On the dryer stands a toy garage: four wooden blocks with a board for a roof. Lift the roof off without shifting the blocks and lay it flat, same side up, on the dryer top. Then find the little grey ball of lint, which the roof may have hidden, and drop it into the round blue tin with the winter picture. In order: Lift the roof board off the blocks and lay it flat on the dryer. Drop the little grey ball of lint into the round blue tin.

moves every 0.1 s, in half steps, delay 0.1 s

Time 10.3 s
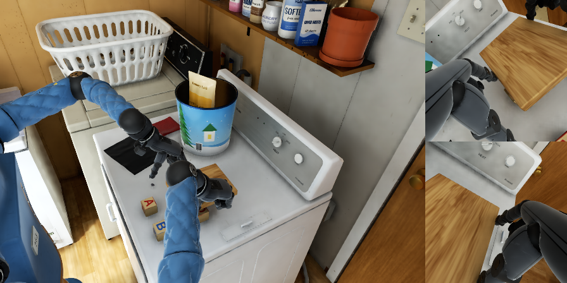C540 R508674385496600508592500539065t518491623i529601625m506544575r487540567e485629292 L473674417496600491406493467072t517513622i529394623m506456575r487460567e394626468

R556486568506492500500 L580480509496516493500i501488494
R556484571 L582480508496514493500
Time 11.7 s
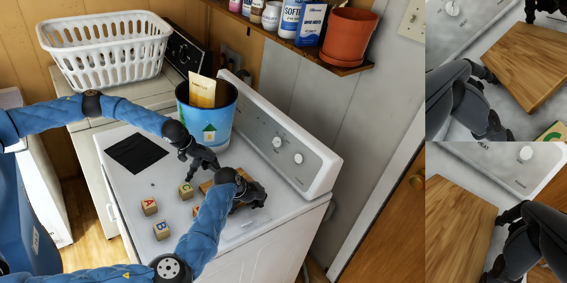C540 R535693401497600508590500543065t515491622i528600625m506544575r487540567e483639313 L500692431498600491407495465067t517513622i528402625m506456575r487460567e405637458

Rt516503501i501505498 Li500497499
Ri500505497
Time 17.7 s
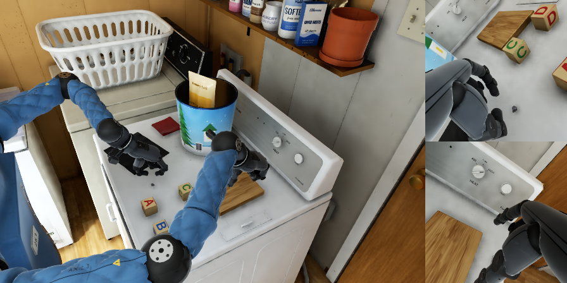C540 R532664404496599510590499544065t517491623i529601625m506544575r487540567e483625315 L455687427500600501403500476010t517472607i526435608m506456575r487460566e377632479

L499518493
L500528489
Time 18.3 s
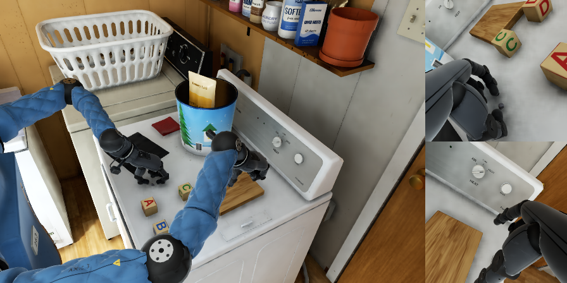C540 R532664404496599510590499544065t517491623i529601625m506544575r487540567e483625315 L455696425500600501403500476011t517473608i526435609m506456575r487460566e379637478

L497514497
L499506499
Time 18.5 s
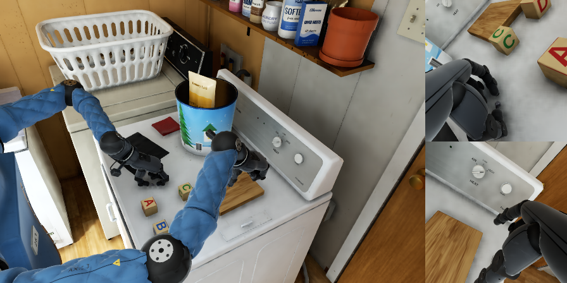C540 R532664404496599510590499544065t517491623i529601625m506544575r487540567e483625315 L455698425500600501403500476011t517473608i526435609m506456575r487460566e379639477

hold
hold
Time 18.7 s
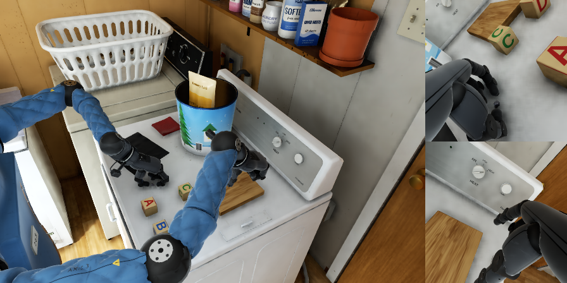C540 R532664404496599510590499544065t517491623i529601625m506544575r487540567e483625315 L455698424500600501403500476011t517473607i526435609m506456575r487460566e379639477

Lt500497500i500502500
Lt500495500i499504500
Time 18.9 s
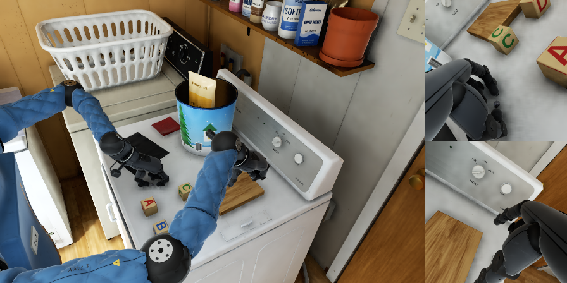C540 R532664404496599510590499544065t517491623i529601625m506544575r487540567e483625315 L455698424500600501403500476011t517472607i526435608m506456575r487460566e379639477

hold
Li499504501
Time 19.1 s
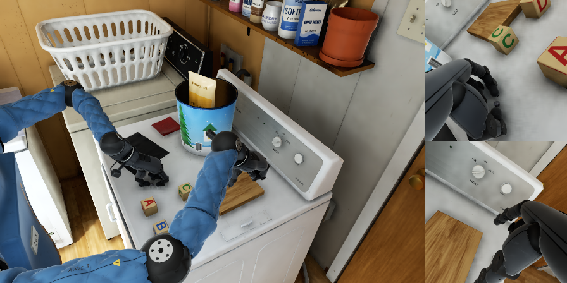C540 R532664404496599510590499544065t517491623i529601625m506544575r487540567e483625315 L455698425500600501403500476006t517469607i525437608m506456575r487460566e379639477

L496502498i499504501
Li499504501
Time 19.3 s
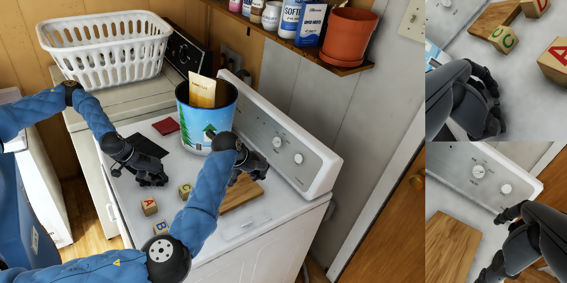C540 R532664404496599510590499544065t517491623i529601625m506544575r487540567e483625315 L456698425500600501403500476003t517468607i525439609m506456575r487460566e379639477

Lt500498500i499505500
Lt500502500i500501500
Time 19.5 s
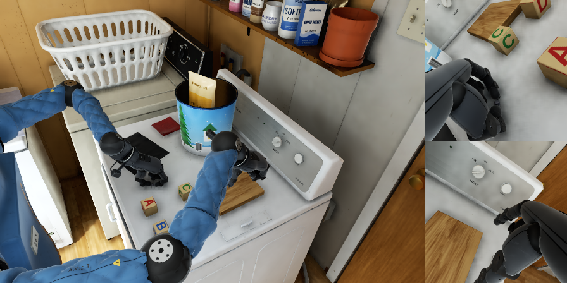C540 R532664404496599510590499544065t517491623i529601625m506544575r487540567e483625315 L456698424501600501403501476002t517467607i525442609m506456575r487460566e379639477

Lt501499500i500502499m500500499r500500499
Lt501498499i500502498m500500497r500500497
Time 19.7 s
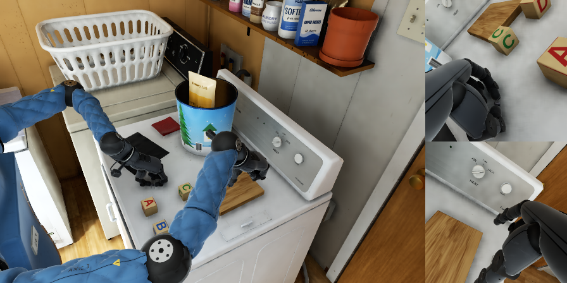C540 R532664404496599510590499544065t517491623i529601625m506544575r487540567e483625315 L456698424501600501403501476002t517468607i525442609m506456575r487460566e379639477

L496502498
L497496500t501497499i500503499m500500497r500500497e503492500
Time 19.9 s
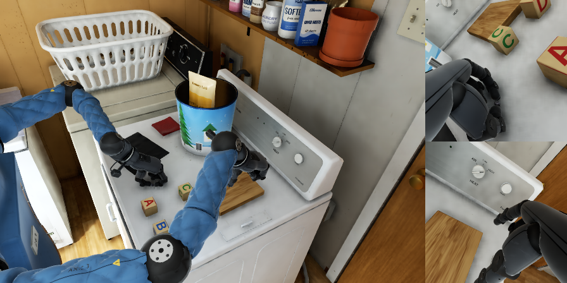C540 R532664404496599510590499544065t517491623i529601625m506544575r487540567e483625315 L455698425500600501403501476002t517467607i525442608m506456573r487460565e379639477

L497488500m500500497r500500497
L499480499m500500497
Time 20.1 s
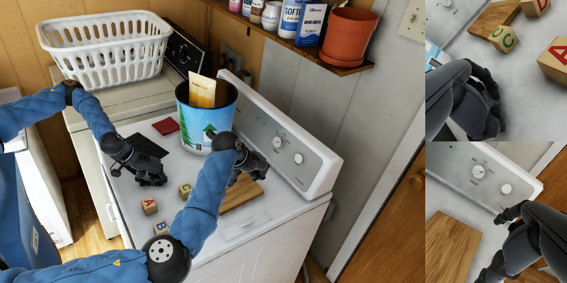C540 R532664404496599510590499544065t517491623i529601625m506544575r487540567e483625315 L455698425500600501403500476001t518467607i525443608m506456572r487460563e379639477

L497472497t500498500i500503499m500500497r500500497
L497460497t500498500m500500497
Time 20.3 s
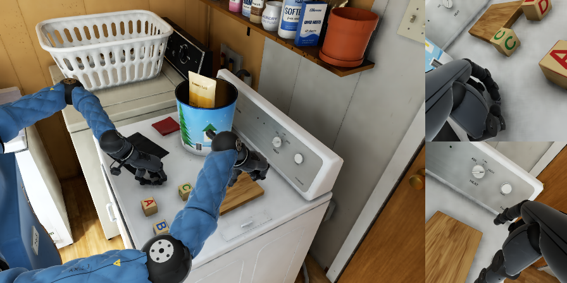C540 R532664404496599510590499544065t517491623i529601625m506544575r487540567e483625315 L455696425500600501403500476000t518466606i525444608m506456570r487460561e379637477

L499452499m500500497r500499498
L500458500t500497499i500502499
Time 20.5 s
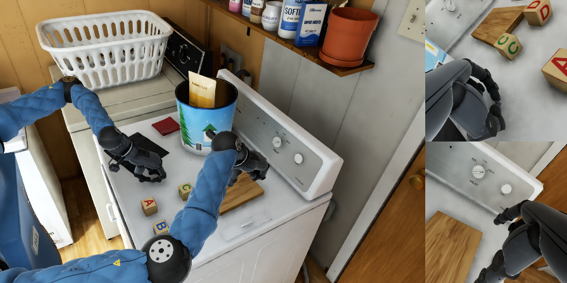C540 R532664404496599510590499544065t517491623i529601625m506544575r487540567e483625315 L455691424500600501403500476000t518465607i525445608m506456567r487460560e379636478

L499470499i500503499r500499499
Lr500499499
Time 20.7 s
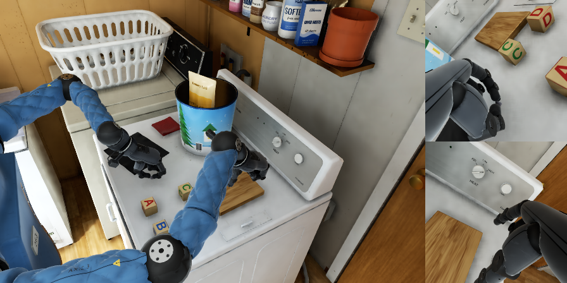C540 R532664404496599510590499544065t517491623i529601625m506544575r487540567e483625315 L455687425500600501403500476000t517465606i525445608m506456566r487459559e379633478

L499494499
Lm500499499
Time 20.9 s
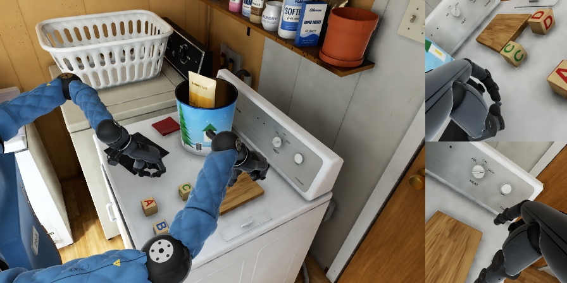C540 R532664404496599510590499544065t517491623i529601625m506544575r487540567e483625315 L455686424500600501403500476000t517465606i525445608m506456566r487458558e379633478

hold
L499496499
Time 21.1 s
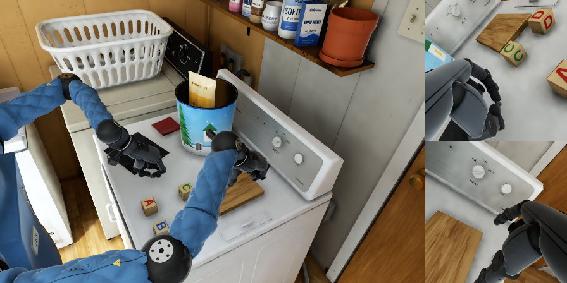C540 R532664404496599510590499544065t517491623i529601625m506544575r487540567e483625315 L455686425500600501403500476000t517465606i525445608m506455565r487458558e379633478

L500486503500498500500
L504470507500496497500
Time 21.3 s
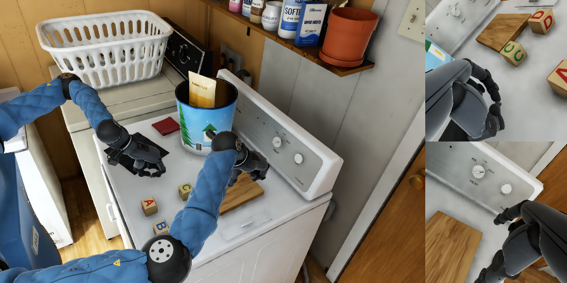C540 R532664404496599510590499544065t517491623i529601625m506544575r487540567e483625315 L455686424500600501403500476000t517465606i525445608m506455565r487458558e379632478

L508448514502492496500e499470499
L512428521503488494500e499458499
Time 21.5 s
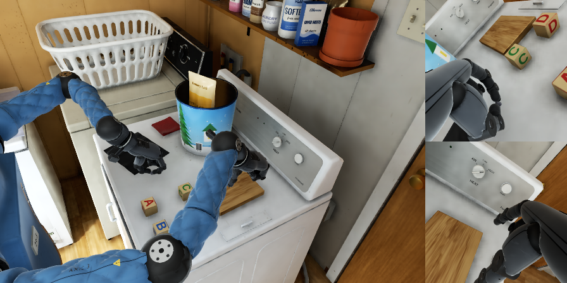C540 R532664404496599510590499544065t517491623i529601625m506544575r487540567e483625315 L456682426501600501404501474000t517465606i525446608m506455565r487458558e379631478

L516410526503486494500
L518404530503486494500
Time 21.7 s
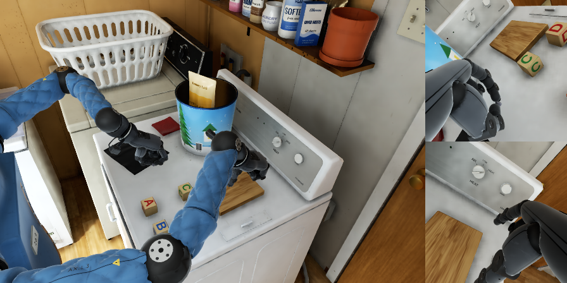C540 R532664404496599510590499544065t517491623i529601625m506544575r487540567e483625315 L457676428503600502405503470000t517465606i525446608m506455565r487458558e378626478

L520400533504484493500
L520400533504484493500
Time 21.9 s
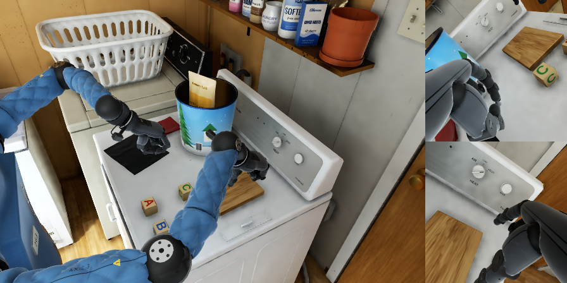C540 R532664404496599510590499544065t517491623i529601625m506544575r487540567e483625315 L460666431505600503406505465000t517465606i525446608m506455565r487458558e378622478

L523404536504484493500e503454489
L526408544506482492500
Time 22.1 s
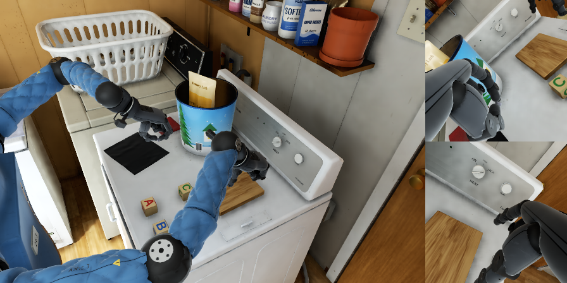C540 R532664404496599510590499544065t517491623i529601625m506544575r487540567e483625315 L462655435507600505409508459000t517465606i525446608m506455565r487458558e378618477

L531414553506482492500
L535424557506482492500
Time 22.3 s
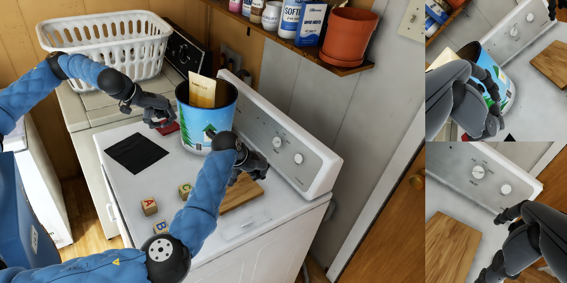C540 R532664404496599510590499544065t517491623i529601625m506544575r487540567e483625315 L466643442510599508413513452000t517465606i525446608m506455565r487458558e378612475

L542432565506482492500
L544440572506482492500
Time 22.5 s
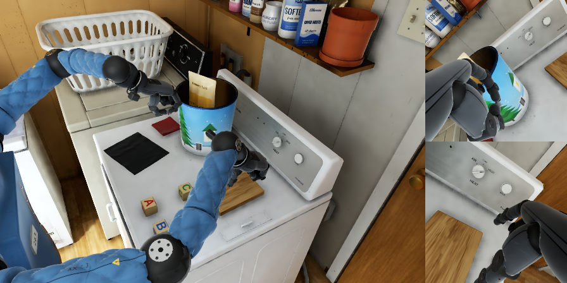C540 R532664404496599510590499544065t517491623i529601625m506544575r487540567e483625315 L471635449512599510417516447000t517465606i525446608m506455565r487458558e379610474

L546454577506482492500e520488483
L549464580504482490500e522488482
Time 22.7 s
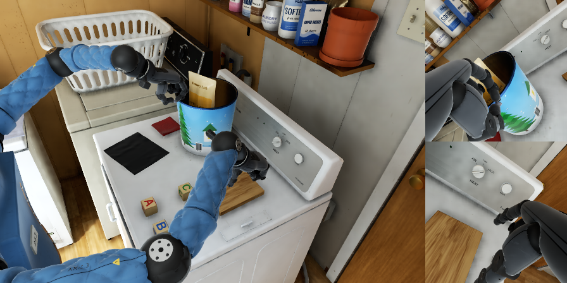C540 R532664404496599510590499544065t517491623i529601625m506544575r487540567e483625315 L476629457514598513421519441000t517465606i525446608m506455565r487458558e381608472

L548476576506484492500
L544484569506486492500
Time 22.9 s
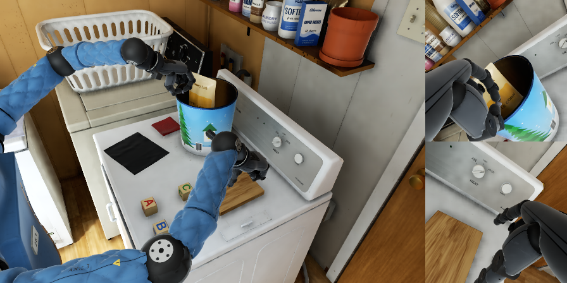C540 R532664404496599510590499544065t517491623i529601625m506544575r487540567e483625315 L482626466516598515426522436000t517465606i525446608m506455565r487458558e383606471

L530494549504490493500
L518498530
